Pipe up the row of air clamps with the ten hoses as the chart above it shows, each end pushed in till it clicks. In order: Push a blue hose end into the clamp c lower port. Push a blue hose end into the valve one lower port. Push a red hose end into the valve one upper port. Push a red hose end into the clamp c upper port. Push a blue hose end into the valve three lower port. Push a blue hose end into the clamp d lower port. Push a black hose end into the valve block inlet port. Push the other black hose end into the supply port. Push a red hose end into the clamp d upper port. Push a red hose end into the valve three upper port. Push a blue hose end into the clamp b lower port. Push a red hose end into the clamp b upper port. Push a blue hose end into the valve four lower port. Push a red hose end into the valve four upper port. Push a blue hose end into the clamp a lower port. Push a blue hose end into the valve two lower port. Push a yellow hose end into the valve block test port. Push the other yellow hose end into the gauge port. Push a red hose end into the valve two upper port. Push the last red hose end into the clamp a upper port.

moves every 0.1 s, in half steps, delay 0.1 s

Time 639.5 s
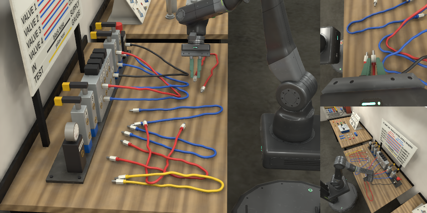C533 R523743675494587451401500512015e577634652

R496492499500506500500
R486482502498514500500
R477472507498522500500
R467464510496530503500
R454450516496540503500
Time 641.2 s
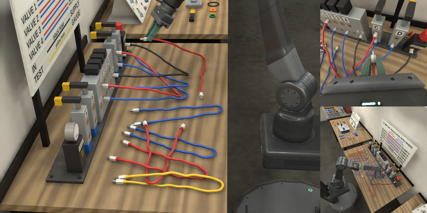C533 R473714710443581488481500598015e570638657

R460540560502544484500
R461542544502534486500
R462536529501522492500
R469522512501510496500
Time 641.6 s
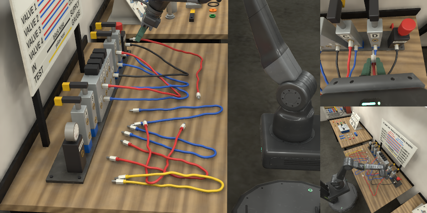C533 R464721721450586503508501600015e561643660

R478510503
R490502497
R498502498
R502500498
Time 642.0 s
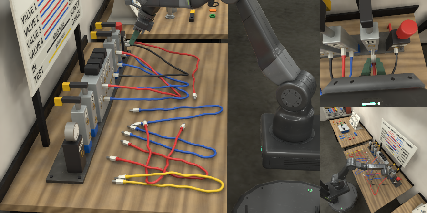C533 R459724723452587506512500599015e556647662

hold
hold
hold
hold
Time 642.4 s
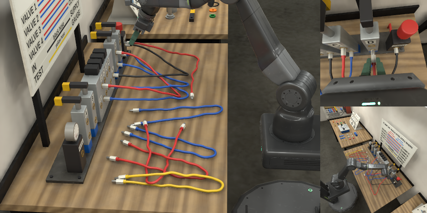C533 R459725723452587506512500599015e556647662

R502496498
hold
hold
hold
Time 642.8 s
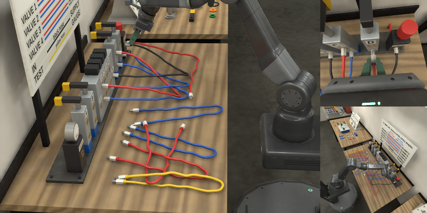C533 R459724723452587506512500599015e556647662

R496496497500502498500
R491496495499502496500
R489496495499500496500
R489496495499500496500
R489498495
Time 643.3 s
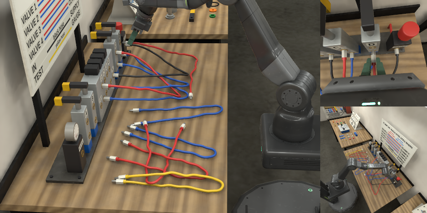C533 R457724722454589506513500599015e553648662

R488500498
R486502502
R484500502
R480498501
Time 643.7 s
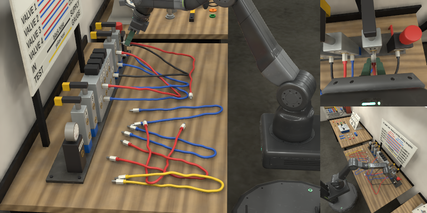C533 R454725722455589506513500599015e551651663

R476496501
R476496499
R476496499
hold
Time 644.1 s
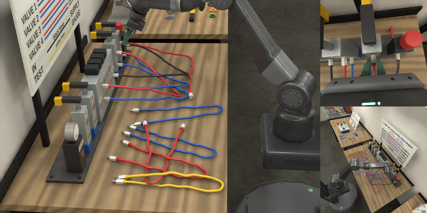C533 R451725723456590506513500599015e548653663

hold
hold
R497496494
R505498493
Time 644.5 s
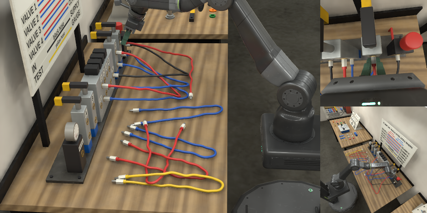C533 R451724723456590506513500599015e548653663

R507498491
R505498491500498502514
R505496491500498500510
hold
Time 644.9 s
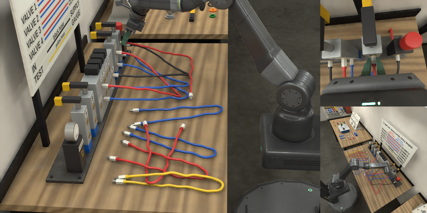C533 R451725723454589507513499599015e549652663

hold
hold
R502500500498500500500
R502498500
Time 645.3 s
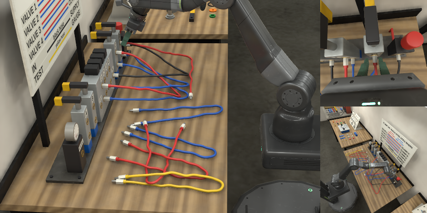C533 R451724722454589506513500599029e550651662

R508486497
R515470494
R529456490500496500500
R542452482500490500500
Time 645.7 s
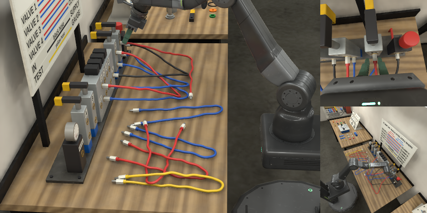C533 R453721722455589506513500599025e551650662

R559466462500472502500
R573490440500452502504
R581502427500440500500
R584504420500436500500
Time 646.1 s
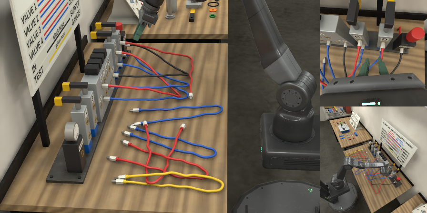C533 R469716711454588492481500598025e565640657

R588504418500436500500
R590504417498434500504
R590502421498434500497
R591502425498434500500
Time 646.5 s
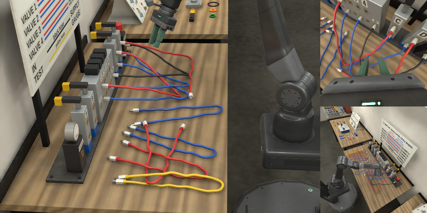C533 R487717694462588471438499579029e576635652

R594500423498434500500
R598502418498434500500
R594514421498436500500
R587528424500438498500
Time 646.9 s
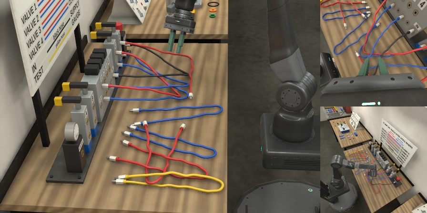C533 R508718678479587456409499542026e584631647

R576544433500444498500
R563554443498452498500
R549558457498462498500
R536554469500474500500
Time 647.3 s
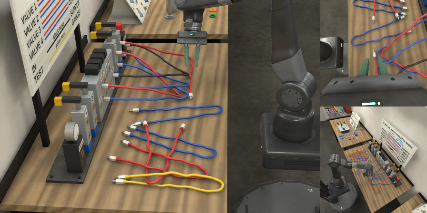C533 R521729666496587451400500507026e585630644

R524540481500484500500
R515524488500490500500
R505514495
hold
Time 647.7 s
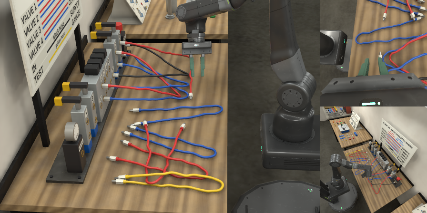C533 R525735663500587451400499499026e583631644

R502502498
hold
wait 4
R500500500
hold
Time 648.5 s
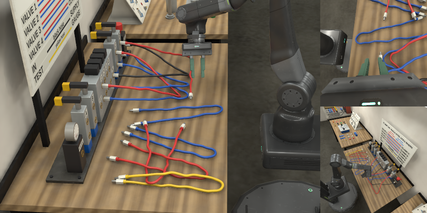C533 R525736663500587451400499499026e583631644

hold
hold
R497506506500502500506
R490518517500504498500
R484530528498508498500
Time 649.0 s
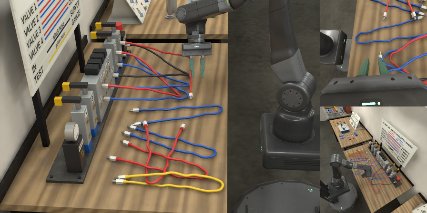C533 R524737664500587451400500500026e581632646

R480540533498510500500
R484542528
R491540519498504500500
R495534509
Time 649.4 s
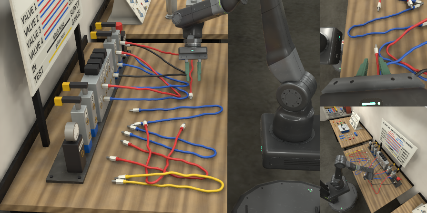C533 R520745670498586449400500505032e573636653

R500528502
R502526500
R504524499502502500500
R506516497502510500500
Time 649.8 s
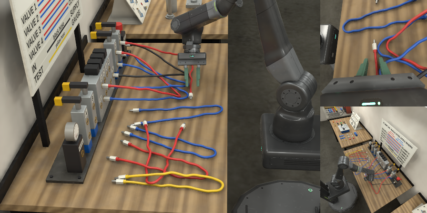C533 R520751671497586449400500506032e570637655

R508506497500516502500
R510500497500518502500
R509498493500518500500
R508500481500512500500
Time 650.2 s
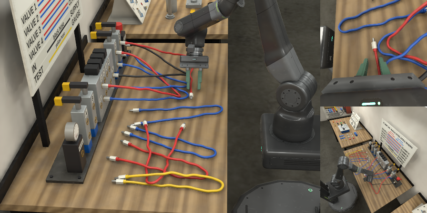C533 R521753671491586450401500517032e573636654

R506502471500506500500
R503500465
R503498465
R502498467
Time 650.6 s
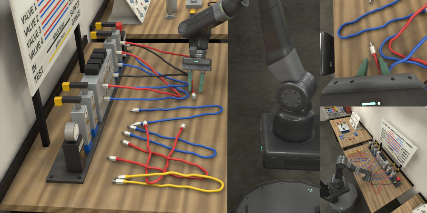C533 R522754666489586450402500522032e574635652

R502500471
hold
R501500494
hold
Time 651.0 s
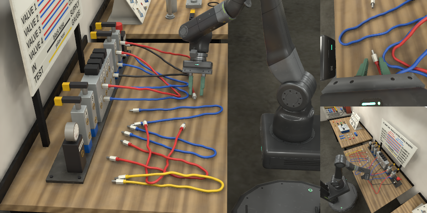C533 R522754660489586450402500521032e576634649

hold
hold
R498498498500496500500
R495498495500492500500
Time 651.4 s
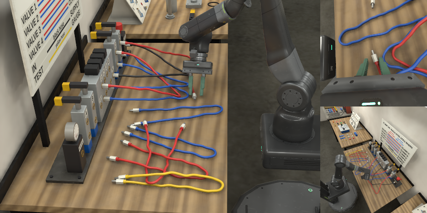C533 R522754660489586450402500521032e575634649

R493500495500490500500
R493500495502490500500
R494500497502492500500
R494500497500492500500
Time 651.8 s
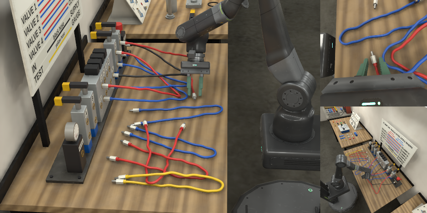C533 R521754659493586450401500514031e573635649

hold
hold
hold
R500500498500500500469
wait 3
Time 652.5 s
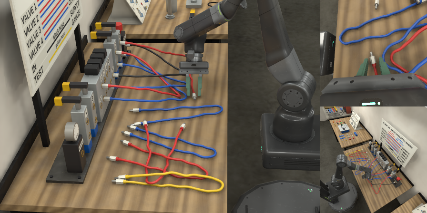C533 R520754659495586450401501511031e572635649

hold
hold
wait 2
R502492498
R502482498
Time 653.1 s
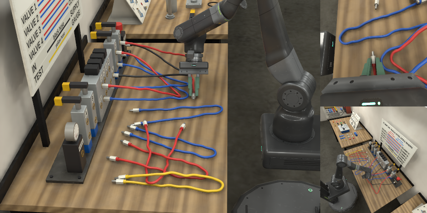C533 R520754659495586450401501511013e573635649

R502468498
R502454498
R502454498
R502466500
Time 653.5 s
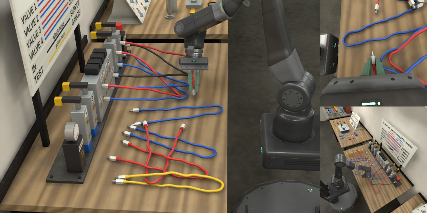C533 R520746659494586450401500511013e578633646

R500480502
R500490500
hold
hold
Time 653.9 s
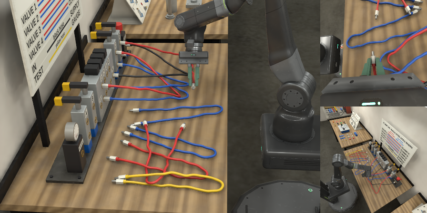C533 R520743659495586450401500511013e579632645

R502498500
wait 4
R496490497500506502500
R489480495498514502500
R479466495496524501500
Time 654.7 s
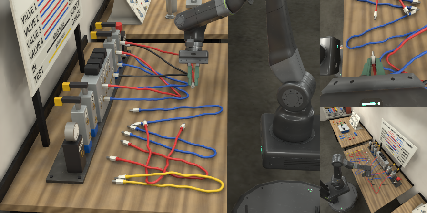C533 R519740659492586450401500516013e581632644

R469456492496532501500
R460446491496540503500
R454442490494548503500
R442442492494552503500
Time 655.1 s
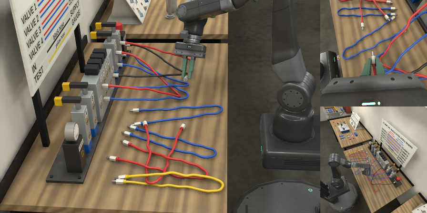C533 R512731657479585451408500539013e586630642

R432444491495554505500
R426450492495554505500
R422456492495554505500
R421462495497554504500
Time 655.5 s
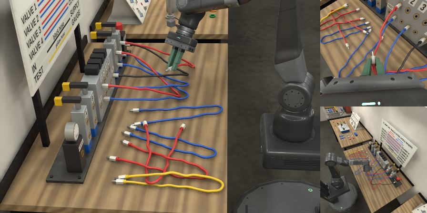C533 R497720656459582460430500572013e592628638

R421468497499554506500
R419474499499556506500
R415478497499556504500
R413484500500554502500
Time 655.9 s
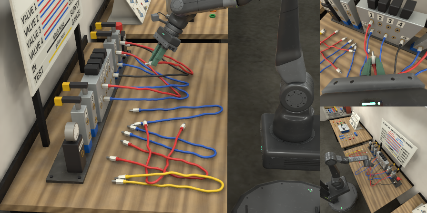C533 R477713655443580481469501595013e590629634

R415496501502554498500
R422524503503548490500
R430550501501542480500
R438558502500530482500
